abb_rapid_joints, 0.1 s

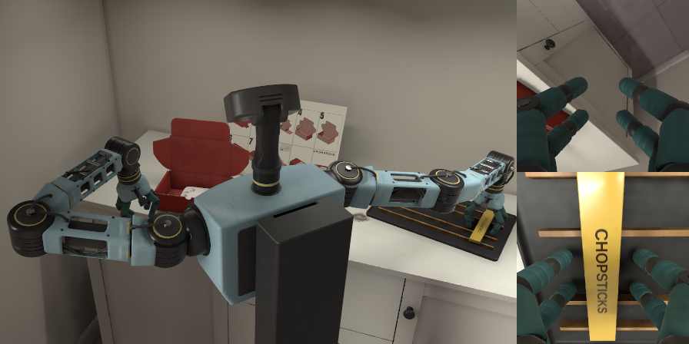R joints 107 120 -104 44 83 -85 -100, 22 -786 24, -1 0 -100, 90 44 0, 55, tips 18 -36 131, 19 36 131, -19 36 131, -19 -36 131. L joints 109 69 -95 129 101 -83 -30, 392 190 172, 14 -17 -98, 3 99 -17, 28, tips 19 22 131, 19 -22 131, -19 -23 131, -19 22 131. Torso joints 726. Base. Camera -848 548 1056, 74 -44 -51, -50 -87 1
T_ROB_R: MoveAbsJ [107.4,119.7,-103.6,44.5,82.5,-85.4,-100.3], vmax, fine, tool0;
T_ROB_R: g_MoveTo 55.2;
T_ROB_R: Set_thumb [18.3,-35.5,131.2];
T_ROB_R: Set_index [18.6,35.8,131.2];
T_ROB_R: Set_middle [-18.6,36.0,131.2];
T_ROB_R: Set_ring [-18.6,-35.9,130.9];
T_ROB_L: MoveAbsJ [109.1,68.6,-95.4,129.4,101.0,-82.5,-29.7], vmax, fine, tool0;
T_ROB_L: g_MoveTo 28.0;
T_ROB_L: Set_thumb [18.6,22.3,130.8];
T_ROB_L: Set_index [18.6,-21.9,130.7];
T_ROB_L: Set_middle [-18.6,-22.5,131.3];
T_ROB_L: Set_ring [-18.6,21.5,130.9];
Set_torso [726.4];
Set_base [0.0,0.0,0.0];

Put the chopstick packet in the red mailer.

T_ROB_R: MoveAbsJ [107.5,119.6,-103.6,44.3,82.6,-85.3,-100.4], vmax, fine, tool0;
T_ROB_R: g_MoveTo 43.7;
T_ROB_R: Set_thumb [18.2,-31.6,130.6];
T_ROB_R: Set_index [18.6,29.9,130.7];
T_ROB_R: Set_middle [-18.6,30.0,130.8];
T_ROB_R: Set_ring [-18.6,-30.3,130.4];
T_ROB_L: MoveAbsJ [109.2,68.5,-95.4,129.4,101.0,-82.5,-29.6], vmax, fine, tool0;
T_ROB_L: g_MoveTo 27.8;
T_ROB_L: Set_thumb [18.7,23.2,130.7];
T_ROB_L: Set_index [18.6,-21.9,130.8];
T_ROB_L: Set_middle [-18.6,-22.0,130.5];
T_ROB_L: Set_ring [-18.6,21.1,130.7];
Set_base [0.0,0.1,0.0];
